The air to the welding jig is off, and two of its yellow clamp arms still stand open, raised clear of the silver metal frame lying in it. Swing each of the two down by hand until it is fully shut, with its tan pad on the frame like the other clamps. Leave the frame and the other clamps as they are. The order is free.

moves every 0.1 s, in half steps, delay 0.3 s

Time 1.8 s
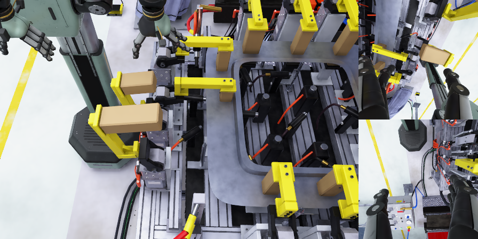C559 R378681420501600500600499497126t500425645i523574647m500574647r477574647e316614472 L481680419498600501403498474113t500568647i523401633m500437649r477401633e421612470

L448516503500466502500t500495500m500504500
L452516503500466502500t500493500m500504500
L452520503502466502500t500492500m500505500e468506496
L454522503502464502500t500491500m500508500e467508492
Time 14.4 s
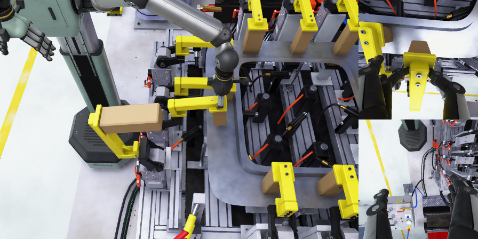C559 R378681420501600500600499497126t500425645i523574647m500574647r477574647e316614472 L539746416499600499497499400031t500526644i523421645m500478646r477421645e470646448

hold
L498502502
hold
L500508502
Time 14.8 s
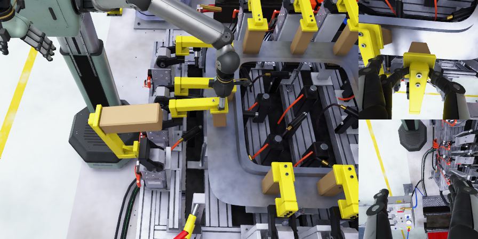C559 R379681420501600500600499497126t500425645i523574647m500574647r477574647e316614472 L540747416500600499498499400031t500526644i523421645m500478646r477421645e471648448

L502512502
L502514500
L504516500
L502516500
L502514502
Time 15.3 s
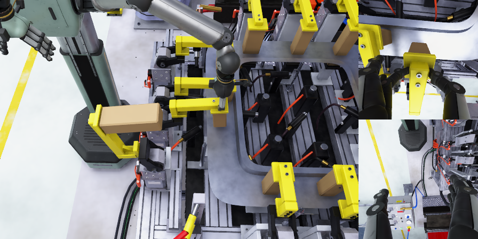C559 R378681421501600500600499497126t500425645i523574647m500574647r477574647e315614472 L540749416500600499498499400031t500526644i523421645m500478646r477421645e472649447

L502516502
L502516502
L502516502
L500516502
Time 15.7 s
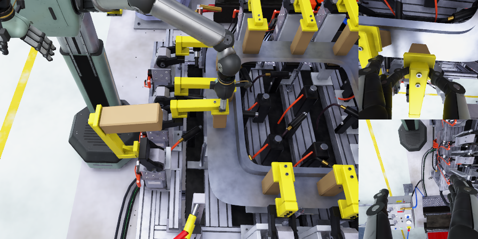C559 R379681420501600500600499497126t500425645i523574647m500574647r477574647e316614472 L542751416500600499498499400031t500526644i523421645m500478646r477421645e473651447

L500514502
L500512502
L500512500
L500512500
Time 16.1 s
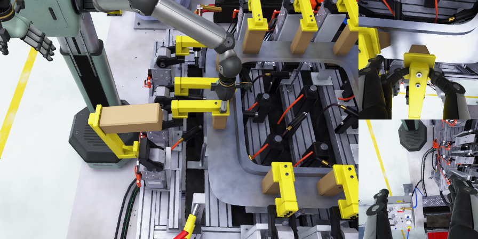C559 R379681421501600500600499497126t500425645i523574647m500574647r477574647e315614472 L542753415500600499498499400031t500526644i523421645m500478646r477421645e474652447

L498512500
L498512500
L500512500
L500514500
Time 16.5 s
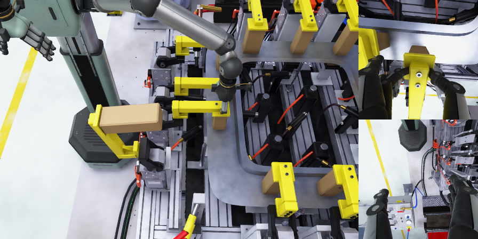C559 R378681421501600500600499497126t500425645i523574647m500574647r477574647e315614472 L543754415500600499498499400031t500526644i523421645m500478646r477421645e475653447

L502518500
L502520500
L504522502
L504526502
